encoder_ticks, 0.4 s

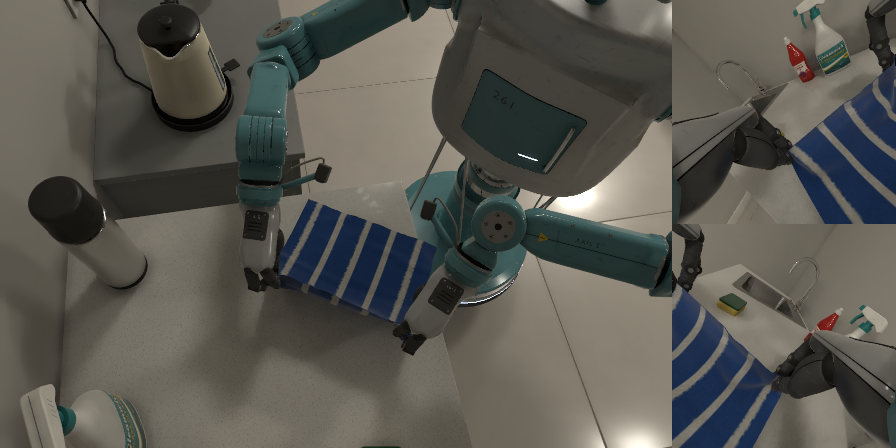R joints 75 37 -49 85 61 -63 17, 663 -177 998, 14 21 -97, 91 37 21, 0, tips 14 41 125, 21 48 125, 3 47 125. L joints 111 20 -102 98 48 -72 96, 611 33 999, 22 -11 -97, -97 -10 -21, 0, tips 12 -47 124, 22 -50 126, 3 -50 126. Torso joints 255. Camera 829 36 1749, -37 -23 -90, -58 82 3
2906,2466,1496,3016,2746,1328,2236,0,14,41,125,21,48,125,3,47,125,3306,2279,893,3161,2600,1231,3146,0,12,-47,124,22,-50,126,3,-50,126,255

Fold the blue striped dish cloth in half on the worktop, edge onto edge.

2951,2333,1467,2759,2763,1363,2105,0,21,81,101,17,21,109,6,33,117,3244,2263,890,3007,2623,1323,3055,0,21,-83,101,18,-22,109,5,-37,117,255
